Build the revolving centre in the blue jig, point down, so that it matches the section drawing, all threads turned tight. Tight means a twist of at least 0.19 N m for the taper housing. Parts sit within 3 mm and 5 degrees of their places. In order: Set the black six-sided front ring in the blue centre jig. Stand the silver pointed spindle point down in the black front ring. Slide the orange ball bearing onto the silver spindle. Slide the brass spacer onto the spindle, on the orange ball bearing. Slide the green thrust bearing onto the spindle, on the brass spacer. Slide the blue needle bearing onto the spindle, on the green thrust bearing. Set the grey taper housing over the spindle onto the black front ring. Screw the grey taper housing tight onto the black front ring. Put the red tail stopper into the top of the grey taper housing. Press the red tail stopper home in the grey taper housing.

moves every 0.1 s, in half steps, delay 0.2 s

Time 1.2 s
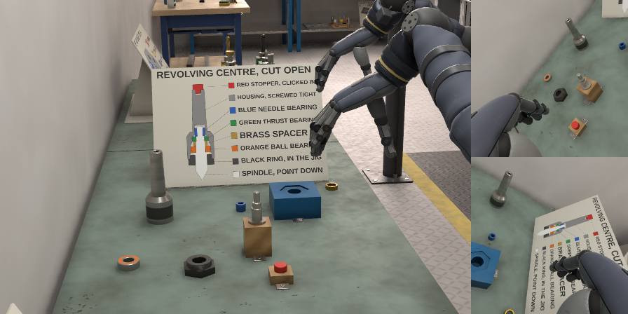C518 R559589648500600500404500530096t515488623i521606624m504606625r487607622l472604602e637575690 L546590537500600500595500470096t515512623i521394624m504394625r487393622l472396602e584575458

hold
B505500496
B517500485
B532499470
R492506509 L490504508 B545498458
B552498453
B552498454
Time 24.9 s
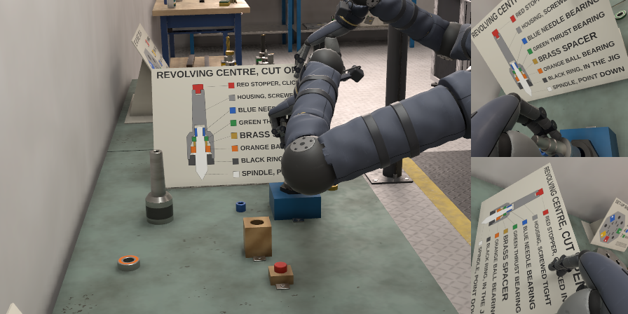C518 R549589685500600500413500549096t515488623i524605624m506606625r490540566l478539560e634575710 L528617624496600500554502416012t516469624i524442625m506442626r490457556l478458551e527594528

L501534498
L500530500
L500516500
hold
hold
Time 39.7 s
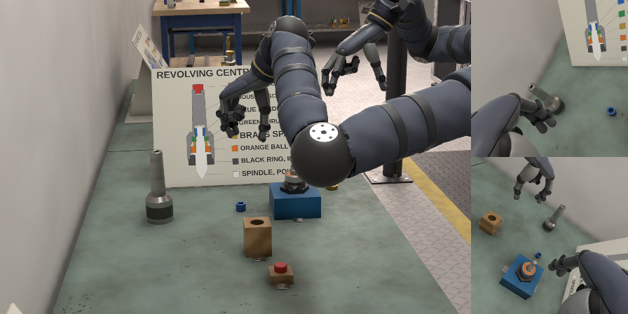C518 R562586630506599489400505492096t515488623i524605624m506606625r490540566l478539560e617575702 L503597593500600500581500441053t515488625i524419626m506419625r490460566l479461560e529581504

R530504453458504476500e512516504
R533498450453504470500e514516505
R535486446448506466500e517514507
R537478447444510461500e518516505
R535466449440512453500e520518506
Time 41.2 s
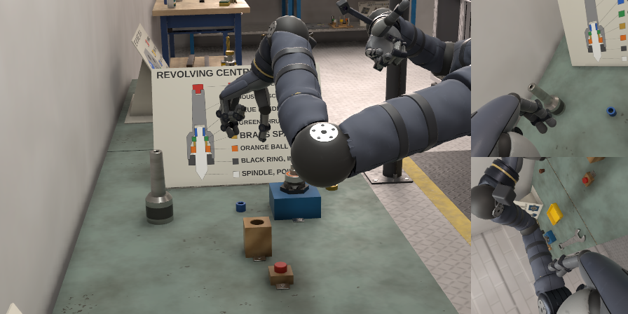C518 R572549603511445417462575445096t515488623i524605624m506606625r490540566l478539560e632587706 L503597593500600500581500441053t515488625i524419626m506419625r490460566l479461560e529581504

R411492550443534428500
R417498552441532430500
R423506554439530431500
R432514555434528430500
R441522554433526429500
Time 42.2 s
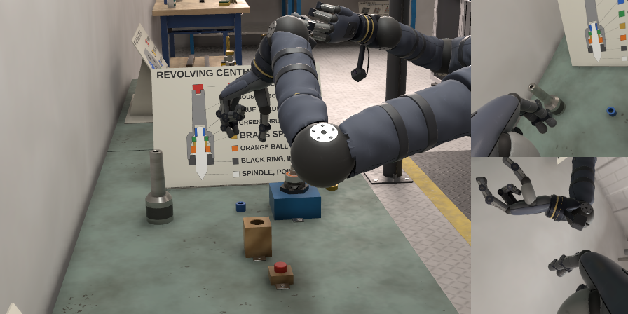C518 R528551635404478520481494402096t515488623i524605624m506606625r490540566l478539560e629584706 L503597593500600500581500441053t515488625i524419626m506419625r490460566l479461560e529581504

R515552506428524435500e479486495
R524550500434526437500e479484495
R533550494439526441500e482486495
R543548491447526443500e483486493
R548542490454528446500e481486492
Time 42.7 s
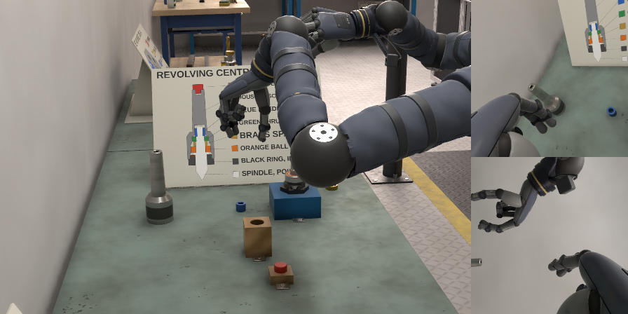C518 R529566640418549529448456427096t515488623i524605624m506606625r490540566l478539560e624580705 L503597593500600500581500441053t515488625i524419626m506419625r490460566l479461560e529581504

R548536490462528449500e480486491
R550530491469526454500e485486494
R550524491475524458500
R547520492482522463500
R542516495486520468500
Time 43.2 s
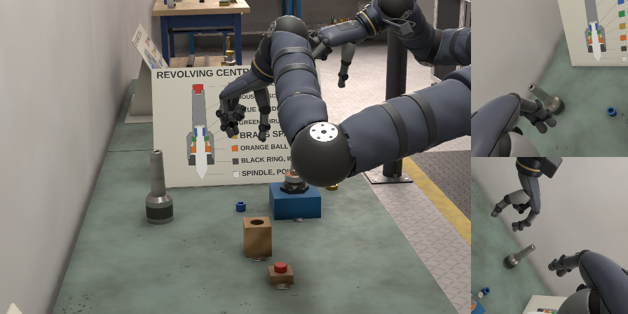C518 R544581636464593511411469467096t515488623i524605624m506606625r490540566l478539560e620577703 L503597593500600500581500441053t515488625i524419626m506419625r490460566l479461560e529581504

R538512497489518473500
R536510498492516477500
R528508498494512481500
R520504499498508486500
R512502501499506492500
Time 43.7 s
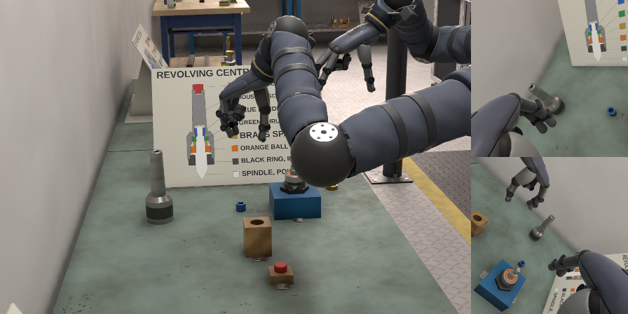C518 R557585635493600502401493488096t515488623i524605624m506606625r490540566l478539560e617575702 L503597593500600500581500441053t515488625i524419626m506419625r490460566l479461560e529581504

R507502500
R503500500
hold
hold
R497516508500502500500t500502501i500496501m500498500
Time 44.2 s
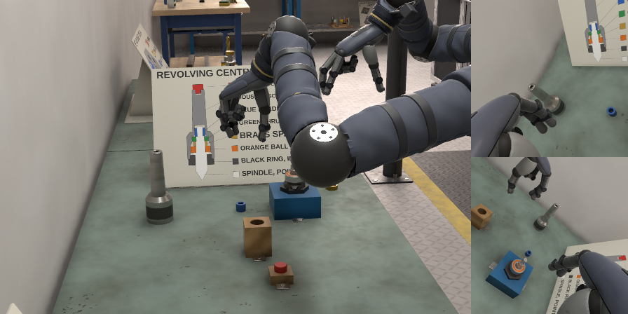C518 R561586634499600500400499493096t515488623i524605624m506606625r490540566l478539560e617574702 L503597593500600500581500441053t515488625i524419626m506419625r490460566l479461560e529581504

R494534515500504500500t500510501i500486501m500489500
R494548523498506499500t500511501i500486501m500488500
R492556529500508500500t500513501i500489500m500488500
R490564532500508500500t500512500i500490500m500488500
R488570531500508500500t500512500i500496500m500488500
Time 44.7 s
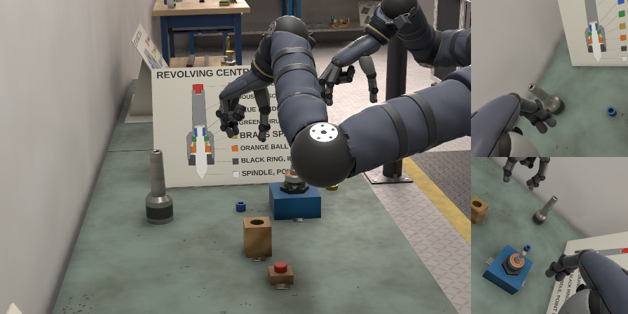C518 R559594638500600500400500496081t515498624i524592626m506596625r490540566l478539560e620578703 L503597593500600500581500441053t515488625i524419626m506419625r490460566l479461560e529581504

R489572534500508500500t500505500i500496500m500495500
R489572534500508500500t500504500i500497500m500496500
R489572534500508500500t500510499i499494499m500496499r500501499l501501499
R489572534500508500500t500502500i500498500m500498500r500501500l501500500
R490572532500510500500t500510499i500495499m500494499l500500499
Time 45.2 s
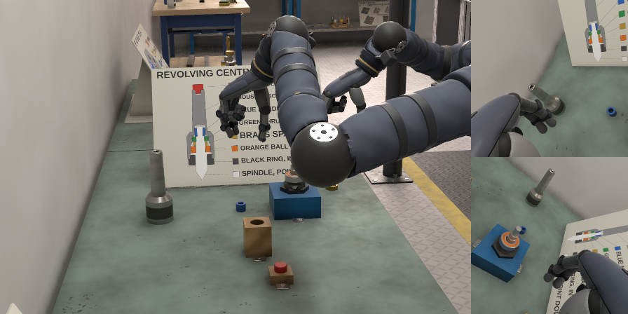C518 R556613647501600499400501504059t515510625i524583626m506584625r490540566l478539560e630589705 L503597593500600500581500441053t515488625i524419626m506419625r490460566l479461560e529581504

R489570529502510501500t500496500i500501500m501501500r500500501l500500501
R492566526502508501500
R494560520500506500500m500503501
R496550512500504500500e513510499
R499538504e508508499
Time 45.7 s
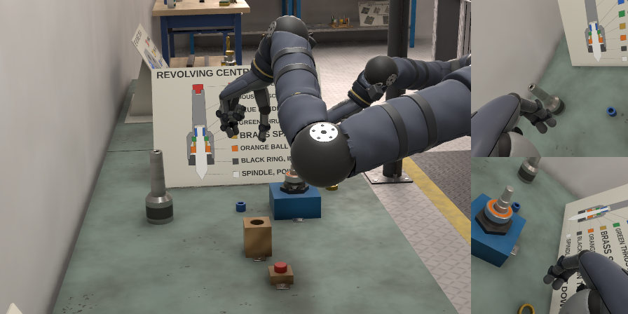C518 R553632655501600500401501512054t515513624i523581625m507582625r490540566l479539560e638597705 L503597593500600500581500441053t515488625i524419626m506419625r490460566l479461560e529581504

R499520502l500500499
hold
hold
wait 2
R500518500t500505500i500496500m500495499
R502536501i500495500
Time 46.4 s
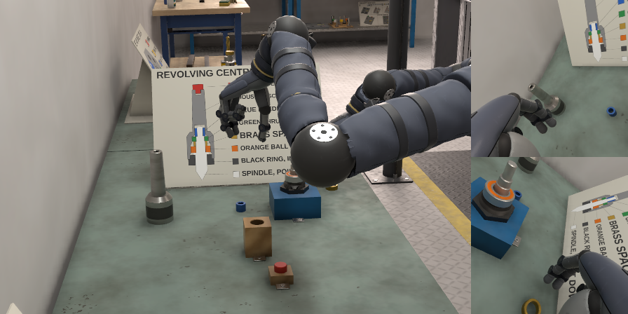C518 R553639656501600500401501513056t515511624i523582625m506582626r490540566l479539559e640599704 L503597593500600500581500441053t515488625i524419626m506419625r490460566l479461560e529581504

R502542501t500505500m500495500
R500536500t500504500i500495500m500496500
R501522498t500504500i500496500m500496500
R500508500t500504500i500496500m500495500
Rt500504500i500496500m500496500
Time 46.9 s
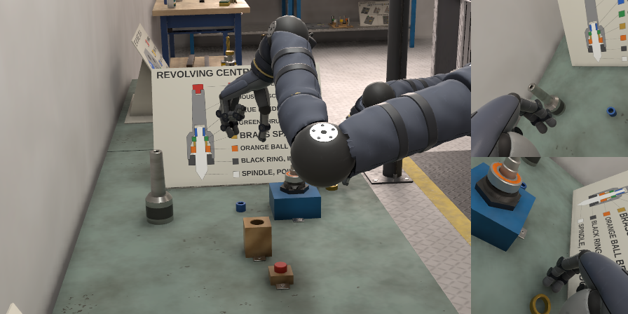C518 R553647656501600500401501513045t515516624i523576625m506577625r490540566l479539559e642603703 L503597593500600500581500441053t515488625i524419626m506419625r490460566l479461560e529581504

Rt500504500i500496500m500496500
Rt500504500i500496500m500496500
Rt500504500i500496500m500496500
Rt499504500i500496500m500496500
Rt499504500i500496500m500496500
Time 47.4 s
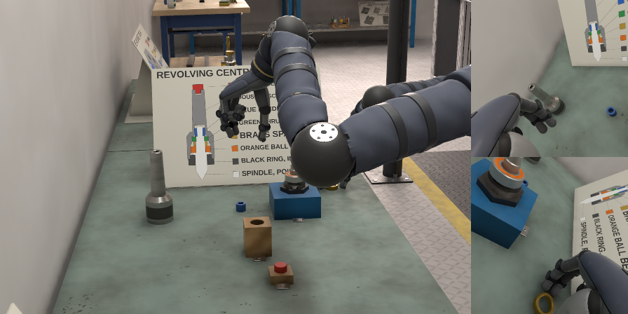C518 R553648656501600500401501513033t516522624i523570625m506570625r490540566l479539559e642603703 L503597593500600500581500441053t515488625i524419626m506419625r490460566l479461560e529581504

Rt500504500i500496500m500496500
Rt500504500i500496500m500496500
Rt500501500i501500500m501500500
Rt501505499i500499499m500499499r500500499
Rt501510497i499497498m500497498r500500497l501500497
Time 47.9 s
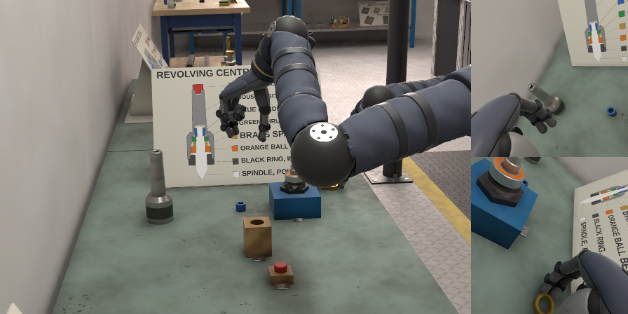C518 R553648656501600500401501513024t515526625i524565626m506565625r490540566l479539559e642603703 L503597593500600500581500441053t515488625i524419626m506419625r490460566l479461560e529581504

R500496500t501512497i499495499m500495498
R500476500t501510497r500500497
R500452500i499494499m500494498r500500497l501500498
R498432496l500500498
R494418491r500500497l500500498
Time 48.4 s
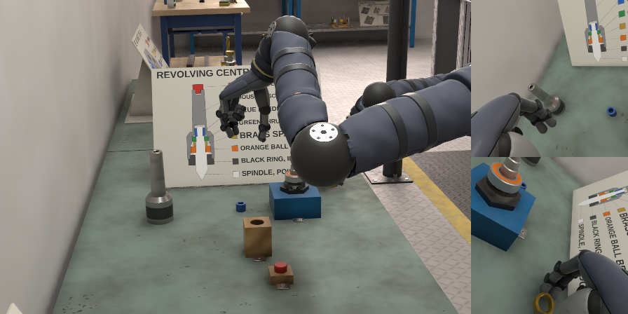C518 R553646656501600500401501513022t515528624i524565625m506565625r490540563l479539557e641602703 L503597593500600500581500441053t515488625i524419626m506419625r490460566l479461560e529581504

R485414480r500500497l500500498e454464502
R472418466500496500500
R461432448500484500500m500495499r500501497l500501498
R450444436500474500500
R442456426500474500500
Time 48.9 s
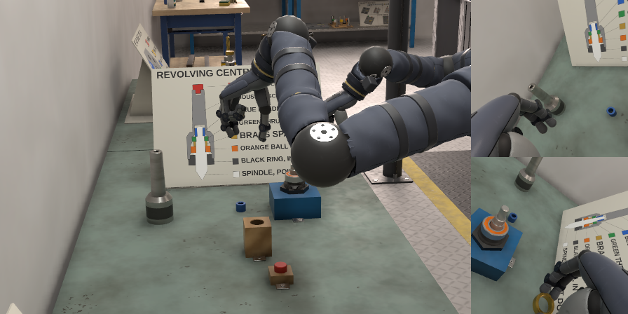C518 R550625652500600500401500512022t515527624i523565625m506565625r491540559l479539554e632595704 L503597593500600500581500441053t515488625i524419626m506419625r490460566l479461560e529581504

R438464421500476500500r499501499l500501499
R439468419500476500500
R443472424500476500500
R460490445499482502500t500510498m499495498r500502499l500501499
R477508470499488502500
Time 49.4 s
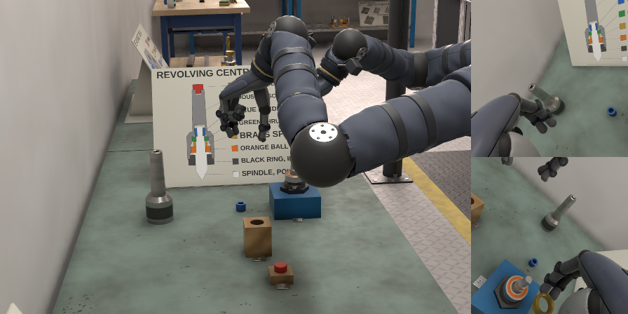C518 R534613632501600500401501488022t515528624i523565625m507565625r490541557l478541552e609590692 L503597593500600500581500441053t515488625i524419626m506419625r490460566l479461560e529581504

R491510489
hold
hold
hold
R502514501499500502500e508504506
R505528503499500504500e514512507
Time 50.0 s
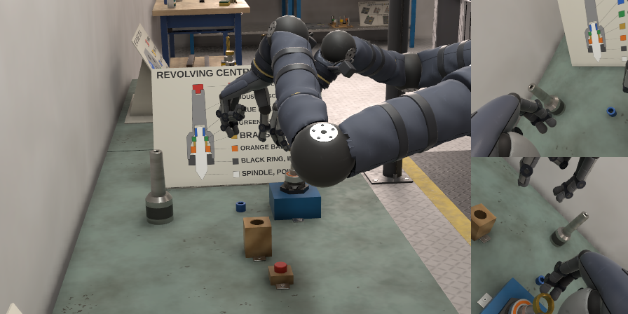C518 R528613624501600500402501478022t515528624i523565625m506565625r490543556l478542551e603589687 L503597593500600500581500441053t515488625i524419626m506419625r490460566l479461560e529581504

R505538503e515522506
R503544500499500502500e512524501
R501538498
R500528500
R500522500
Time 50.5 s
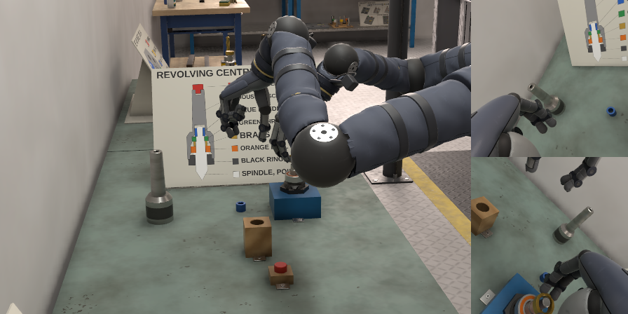C518 R528619624499600500402499478022t515528624i523565625m506565625r490543556l478542551e606593688 L503597593500600500581500441053t515488625i524419626m506419625r490460566l479461560e529581504

R500520500
R500512500
hold
hold
Rt500505499i500497499m500498499
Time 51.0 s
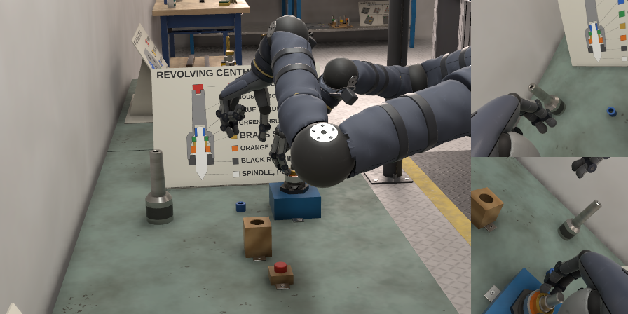C518 R528627624499600499402498478022t515528624i523565625m506564625r490543556l478542551e607596687 L503597593500600500581500441053t515488625i524419626m506419625r490460566l479461560e529581504

R502498501t501500500i500499500m500499500
R502496501t500498500i500502500m500501500
R500492500t500497500i500503500m500503500
R500474500t500496500i500504500m500504500
R502454501t500493500i500508500m500509500r500499502l500499501
R512440514500502500500t500485500i500515500m500516500r500496504l501497503
R525438530500506500500t500486500i500515500m500515500r500499505l500499504
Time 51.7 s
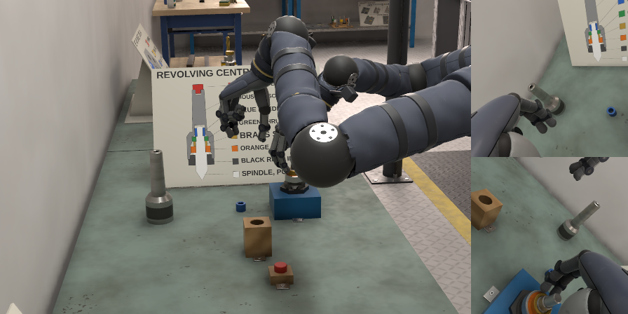C518 R528625624499600499402499478027t515525624i524567625m506567625r490543556l478542551e607595687 L503597593500600500581500441053t515488625i524419626m506419625r490460566l479461560e529581504

R543466554501512498500r500499503l500499503
R558500574501518498500r500501505l501499506
R565516582498520499500
R566518580498518499500e588502552
R566518580501518498500r500500502
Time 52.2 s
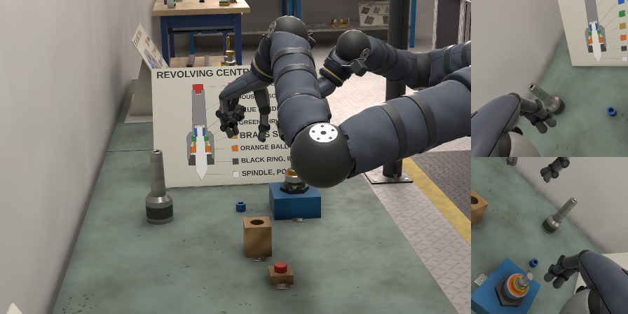C518 R537614635499600500401499487061t515509624i524585625m506585625r490541561l478539556e614591696 L502597593500600500581500441053t515488625i524419626m506419625r490460566l479461560e529581504

R564518579501518498500
R564518579500518497500r500499501
R565518582500518497500r500499501
R565518582501518498500
R564518579501518498500
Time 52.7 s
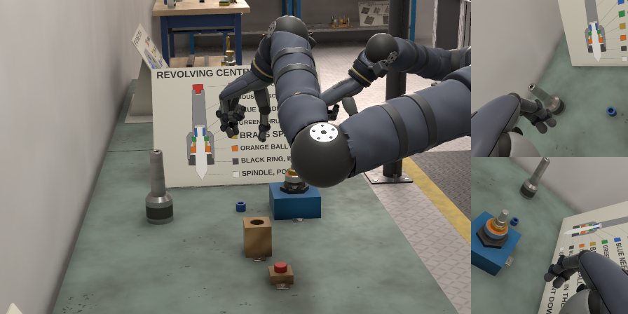C518 R555619657499600499400499505061t515508624i524585625m506585625r490541565l479539559e640591707 L503597593500600500581500441053t515488625i524419626m506419625r490460566l479461560e529581504

R563518581501518498500
R559518583501518498500m501501500
R546518588500518500500
R527520594498518499500
R499520599500512497500e529478501
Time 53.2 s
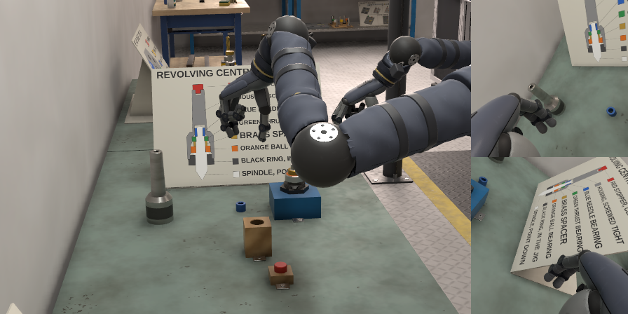C518 R573624680500600500402500522061t515508624i524585625m506585625r490540566l479539559e668585711 L503597593500600500581500441053t515488625i524419626m506419625r490460566l479461560e529581504

R474518597501504498500
R453514592
R443514585
R439512584
R437514583
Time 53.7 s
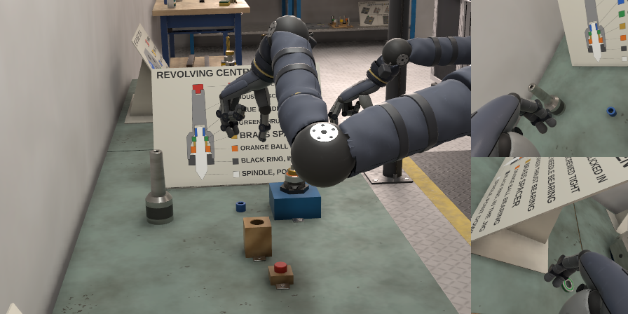C518 R571629705501600499405501530062t515508624i524585625m507586625r490540566l479539559e673581712 L503597593500600500581500441053t515488625i524419626m506419625r490460566l479461560e529581504

R440518580
R445526572
R464534548
R484538520
R497526505
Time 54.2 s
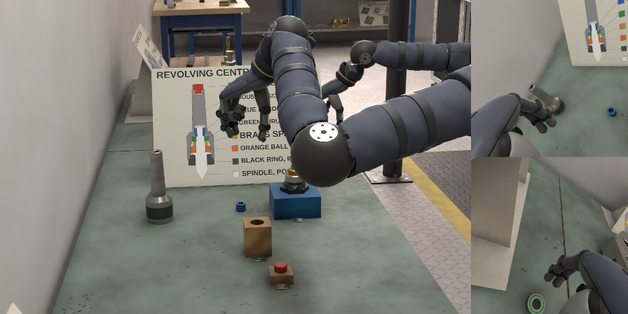C518 R555634728501600499405501530062t515508624i524585625m507586625r490540566l479539559e657587711 L503597593500600500581500441053t515488625i524419626m506419625r490460566l479461560e529581504

hold
hold
hold
R498518499t500505500i500496500m500496500
R498538499t500506500i500495500m500495500
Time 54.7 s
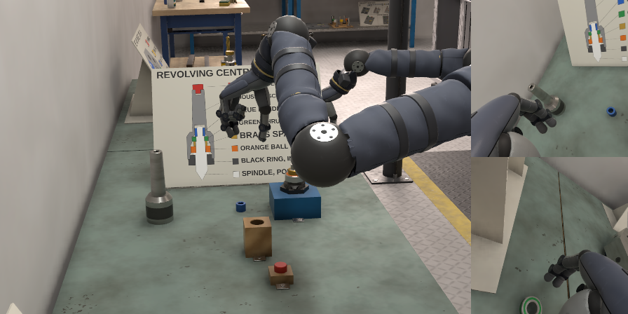C518 R553639731501600500405501530062t515508624i524585625m507586625r490540566l479539559e654590710 L503597593500600500581500441053t515488625i524419626m506419625r490460566l479461560e529581504

R501544498i500495500m500495500
R503536500t500504500i500495500m500495500
R500520500t500504500i500495500m500495500
R500508500t500504500i500495500m500495500
Rt500504500i500495500m500495500
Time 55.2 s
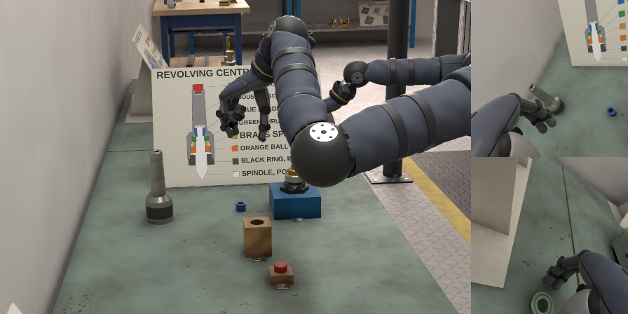C518 R553647730501600500405501530050t515514624i524579625m507580625r490540566l479539559e654593709 L503597593500600500581500441053t515488625i524419626m506419625r490460566l479461560e529581504

Rt500504500i500495500m500495500
Rt500504500i500495500m500495500
Rt500504500i500495500m500495500
Rt500504500i500494500m500495500
Rt500504500i500494500m500495500
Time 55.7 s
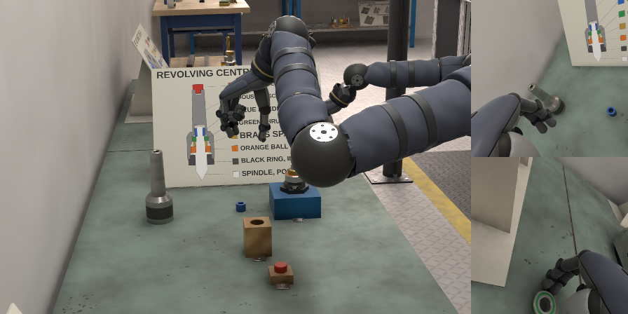C518 R552648730501600500405501530037t515520624i524573626m507572625r490540566l479539559e654593709 L503597593500600500581500441053t515488625i524419626m506419625r490460566l479461560e529581504

Rt500504500i500494500m500495500
Rt500499500i500493500m499500500
Rt500503499i500497499m500498499
Rt500509498i499497498m500496498r500500498l500501498
Rt501514497i499496498m500494498r500500497l501500497
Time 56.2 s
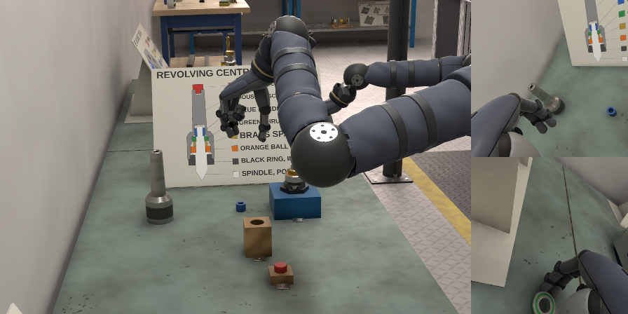C518 R552648730500600500405500530030t515522625i524567626m506568626r490540566l479539559e654593709 L503597593500600500581500441053t515488625i524419626m506419625r490460566l479461560e529581504

R500498500l501500497
R502478497i499494499r500500497l501500497e505484506
R504454491t501511498r500500497
R516436470500496500500l500500498
R530430446500490500500r500500497l500500498
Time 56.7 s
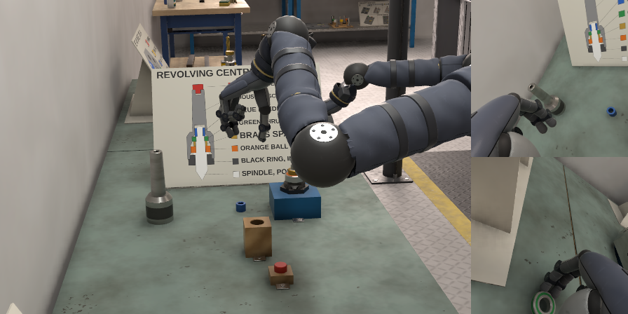C518 R553647730501600500405501530028t515524624i524567625m506567625r490540563l479539556e654592710 L503597593500600500581500441053t515488625i524419626m506419625r490460566l479461560e529581504

R541432431500488500500
R544438423500488500500r500501497l500501498
R543440420498488499500
R543440420498488499500
R538442417498488499500r499501498l500501499
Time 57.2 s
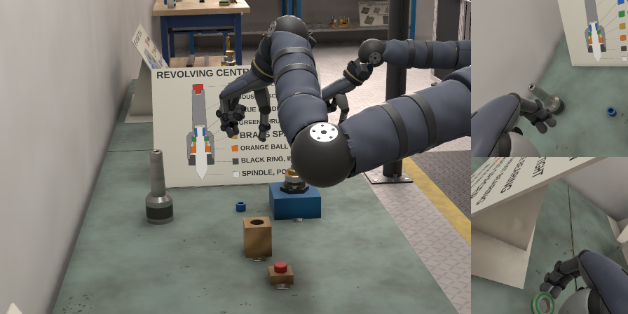C518 R561629716500600501403500523028t515524624i524567626m506567625r491540559l479539553e664584712 L503597593500600500581500441053t515488625i524419626m506419625r490460566l479461560e529581504

R531444414497488500500
R513452407498486499500
R492462402498486499500
R468476402498486499500r500502499l500501499e432510504
R453488406498486499500
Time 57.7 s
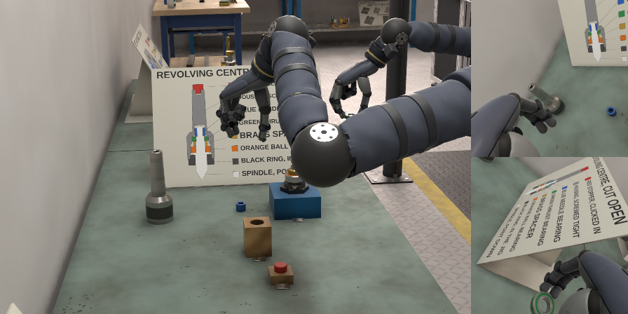C518 R570615695500600500401500513028t515524624i524567626m506567625r490541556l478541551e670580712 L503597593500600500581500441053t515488625i524419626m506419625r490460566l479461560e529581504

R445494408498486499500
R441496410500486500500
R441498410500488500500
R440498412499488502500
R440498412499488502500
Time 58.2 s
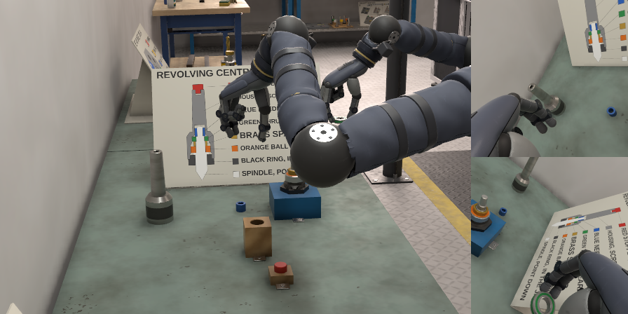C518 R557611667501600500400501498028t515524624i524567626m506567625r490543556l478542550e646584711 L503597593500600500581500441053t515488625i524419626m506419625r490460566l479461560e529581504

R440498412500488500500
R441498410500488500500
R441498410500488500500e415494451
R440498412499488502500
R445500418500490503500
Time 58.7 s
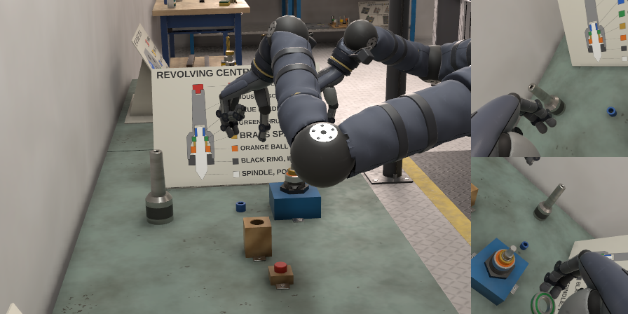C518 R541610643501600500401501487028t515524624i524567626m506567625r490543556l478542550e619587700 L503597593500600500581500441053t515488625i524419626m506419625r490460566l479461560e529581504

R461510441500492503500
R478518465
R492514487
hold
R500500500
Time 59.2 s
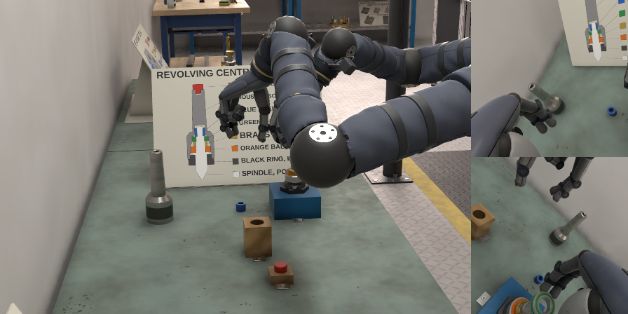C518 R528612624501600500402501479028t515524624i524567626m506567625r490543556l478542550e603587688 L502597592500600500581500441053t515488625i524419626m506419625r490460566l479461560e529581504

hold
R500502500
R502518501501500498500
R502532501502500497500
R500536500
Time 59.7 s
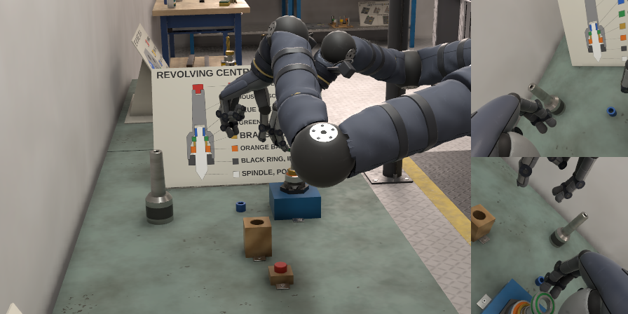C518 R528613624500600500402500479028t515524624i524567626m506567625r490543556l478542550e603588687 L503597593500600500581500441053t515488625i524419626m506419625r490460566l479461560e529581504

R501534498
R503530500
R502524501
R500516500
hold
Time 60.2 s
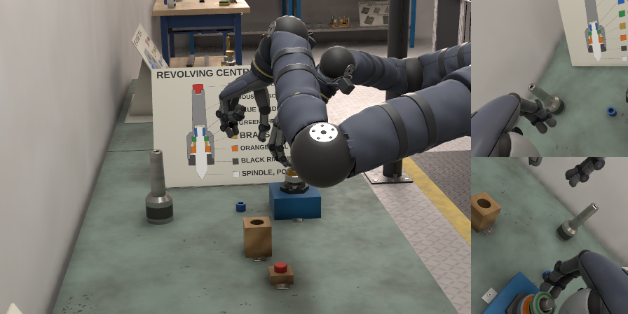C518 R528622624502600501402502479028t515523624i524566626m506567625r490543556l478542550e604592687 L503597593500600500581500441053t515488625i524419626m506419625r490460566l479461560e529581504

hold
R500500500t501509498i499496499m500496499 Li500501500m500501500
R500498500t500503500i500499500m500499500 Lt500495499i499503499m500503499l500500499
R500496500t500499500i500501500m500501500 Lt500498500i500502500m500502500l501500500
R500492500t500498500i500502500m500502500 L500502503t500495500i500503500m500502500l500500499
R500476500t500497500i500503500m500503500 L500514514500502500500t500501500i500499500m500499500l501500500
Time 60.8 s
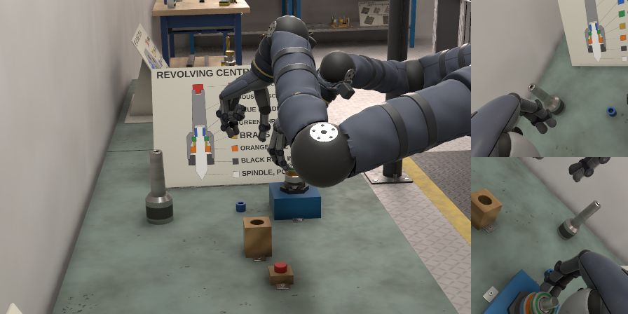C518 R528624624502600501402502479029t515523624i524567626m506567625r490543556l478542550e605593687 L503597593500600500581500441051t515487625i524420626m506420625r490460566l479461560e529581504

R502456501t500496500i500504500m500504500 L497530529500506500500t500501500i500499500
R508434510t500494500i500509500m500509500r500498504l500498504 L493548549500508500500i500499500m500499500
R516420523t500496500l500499503e501454520 L493562563500510500500
R527432541500510500500r500498507l501498506e515460530 L494570569499510502500e494528547
R539454556500522500500r500500504l501499503 L493570570499510502500
